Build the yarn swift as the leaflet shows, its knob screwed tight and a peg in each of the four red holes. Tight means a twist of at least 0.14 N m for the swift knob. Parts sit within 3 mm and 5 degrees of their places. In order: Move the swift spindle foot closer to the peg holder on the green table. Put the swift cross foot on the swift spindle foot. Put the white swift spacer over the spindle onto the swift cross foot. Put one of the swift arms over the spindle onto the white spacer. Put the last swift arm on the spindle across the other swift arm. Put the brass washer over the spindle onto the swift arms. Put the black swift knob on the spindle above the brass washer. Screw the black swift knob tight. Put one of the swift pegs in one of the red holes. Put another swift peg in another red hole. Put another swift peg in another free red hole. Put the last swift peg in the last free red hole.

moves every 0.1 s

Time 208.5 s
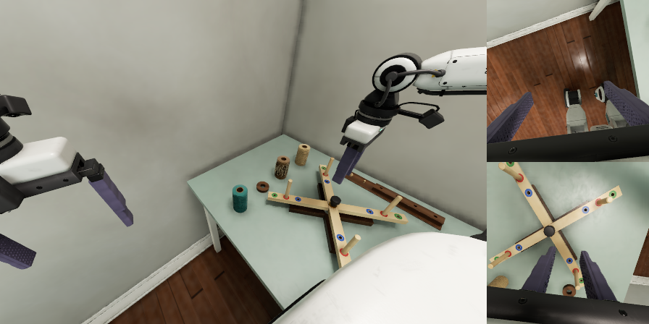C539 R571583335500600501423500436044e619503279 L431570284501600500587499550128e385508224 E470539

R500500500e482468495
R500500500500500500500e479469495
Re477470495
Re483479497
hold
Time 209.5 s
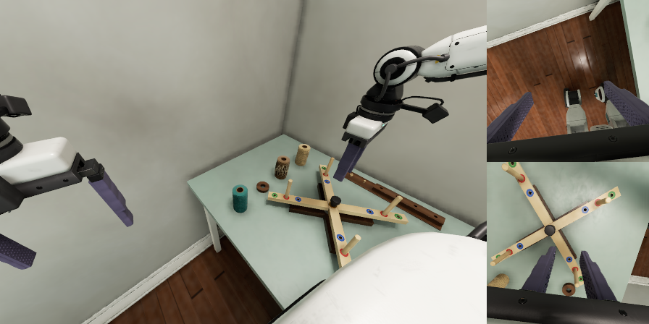C539 R570579335500600501424501435044e609488276 L431570284501600500587499550128e385508224 E470539

R482473505500493500500
R467482510500488500500
R459492517500485500500
R459502524500485500500
R464516525500485500500
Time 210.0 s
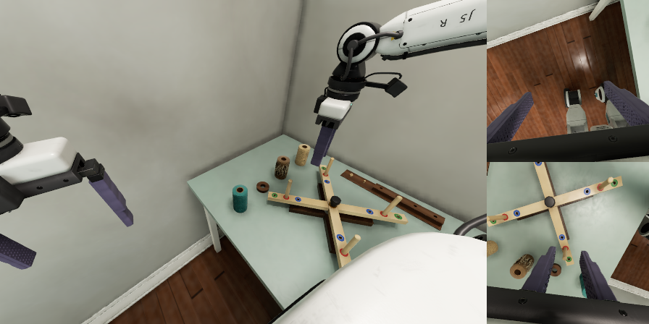C539 R551574344501600501442501419044e602488288 L431570284501600500587499550128e385508224 E470539

R469529522500485501500
R477538517500485501500
R484542513501485501500
R490543510501486501500
R494540507501487501500
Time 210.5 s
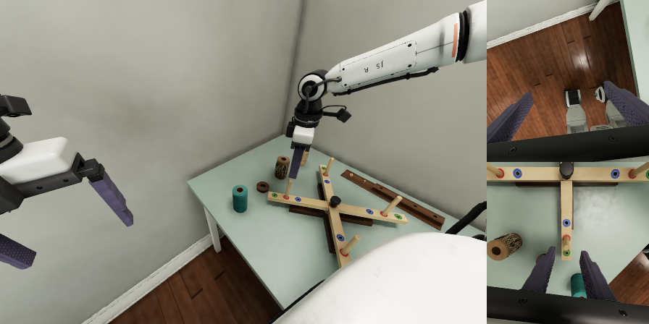C539 R541595351501600500466500406044e591494306 L431570284501600500587499550128e385508224 E470539

R497531504501492501500
R499520502501496501500
R500510501
R501503500
hold
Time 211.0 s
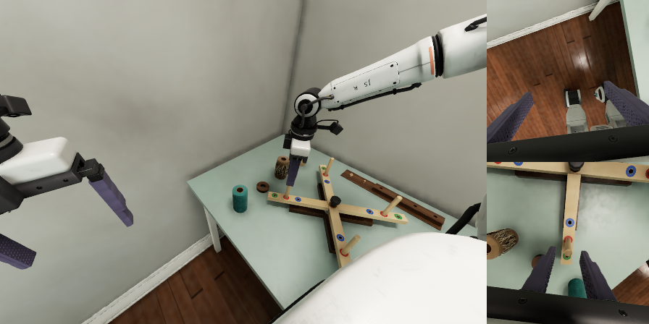C539 R541603352500600501472501404044e590497310 L431570284501600500587499550128e385508224 E470539

hold
R501508500
R501516500
R501520499
R500519499
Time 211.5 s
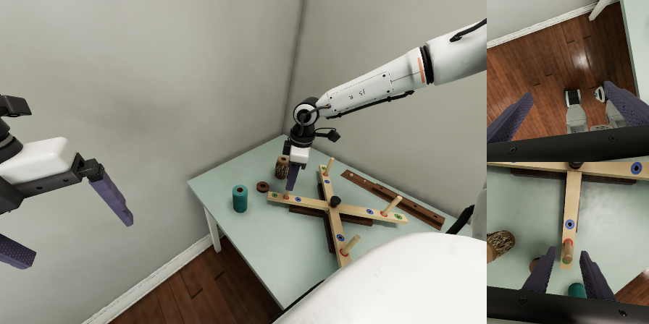C539 R541610352500600501472501404044e589499312 L431570284501600500587499550128e385508224 E470539

R500517500
R500515500
R500509500
hold
hold
R500499500500500500460
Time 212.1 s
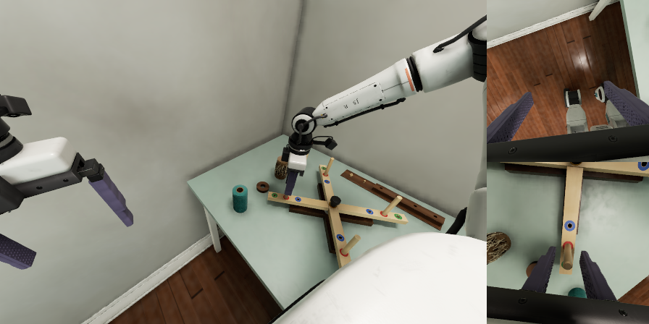C539 R541615352500600501472501404044e587502314 L431570284501600500587499550128e385508224 E470539

R500500500500500500460
R500500500500500500460
R500500500
R500500500500500500477
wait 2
R500501499
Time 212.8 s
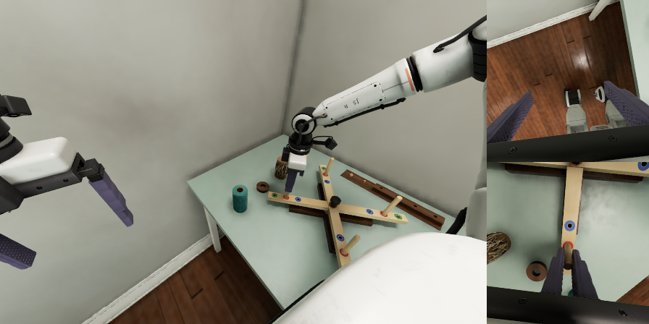C539 R541615352500600501472501404013e587502314 L431570284501600500587499550128e385508224 E470539

R500501498
R500501497
R500500497
R500500498
hold
hold
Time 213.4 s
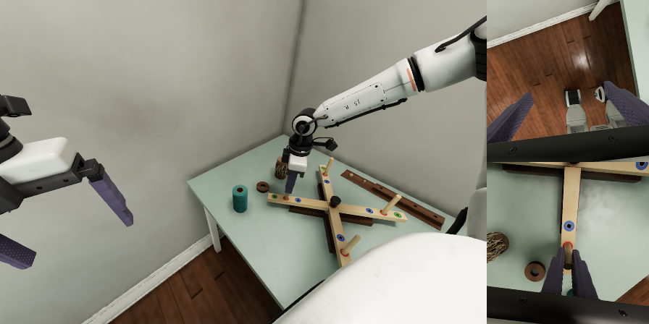C539 R541615351500600501472501404013e588501314 L431570284501600500587499550128e385508224 E470539

R500500498
R499500497
hold
hold
hold
R500500501
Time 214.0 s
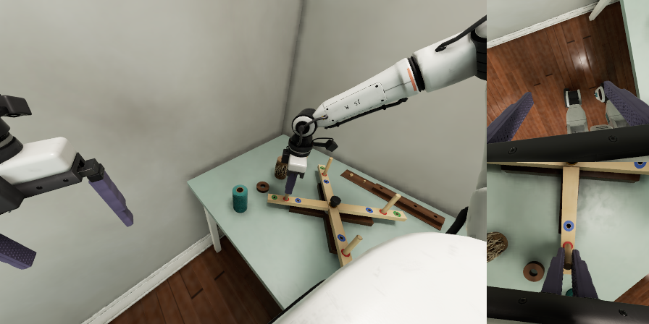C539 R541615350500600501472501404013e587501314 L431570284501600500587499550128e385508224 E470539

R501501503
R501501504
R501500504
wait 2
R500500500
hold
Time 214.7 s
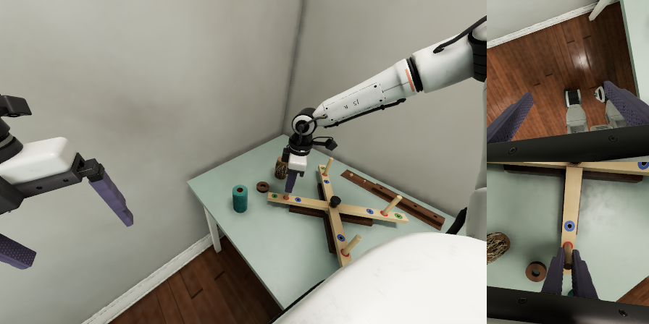C539 R541615352500600501472501404013e588502314 L431570284501600500587499550128e385508224 E470539

R500500500500500500531
hold
hold
hold
hold
hold
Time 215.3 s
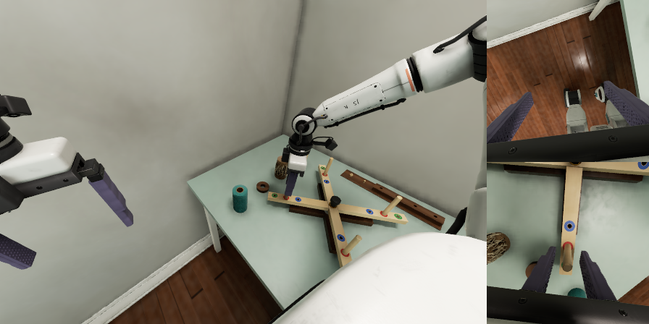C539 R541615352500600501472501404044e588502314 L431570284501600500587499550128e385508224 E470539

R500497500
R500485500
R500472501
R500462501
R500457501
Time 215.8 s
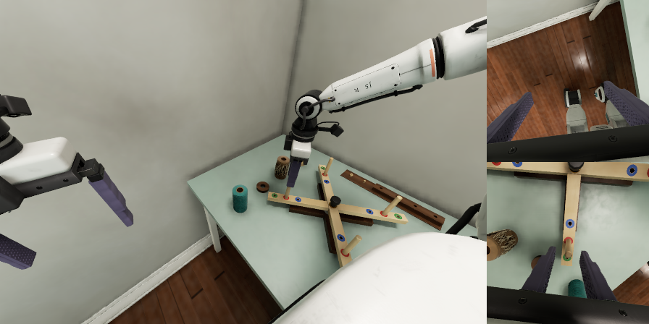C539 R541601352500600501472501404044e591498310 L431570284501600500587499550128e385508224 E470539

R500454500
R499452500
R492452500
R483456498
R473471494e485490501
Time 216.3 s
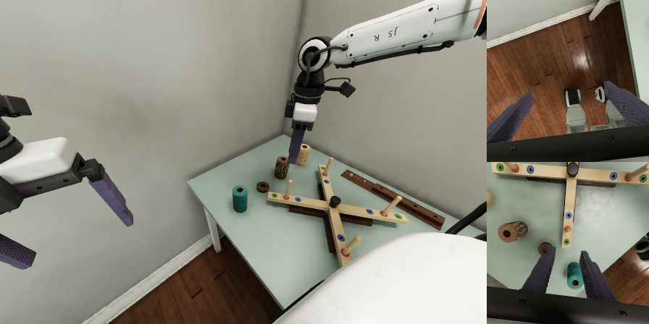C539 R536576351500600501472501404044e591490302 L431570284501600500587499550128e385508224 E470539

R469488491e486500510
R477503492e492506512
R487510494e497506508
R494508497
hold
